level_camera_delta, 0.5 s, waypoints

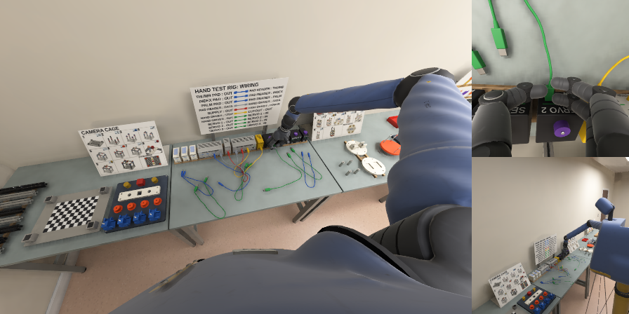R 270 836 739, -13 99 7, -96 -11 -26, 5, tips 0 -16 159, 15 10 161, -15 14 160. Base. Head -12 52. Camera 879, 0 79 61, 100 0 0

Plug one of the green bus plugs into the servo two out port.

R500499500500500500505t500497500i500503500m500503500 B500500500
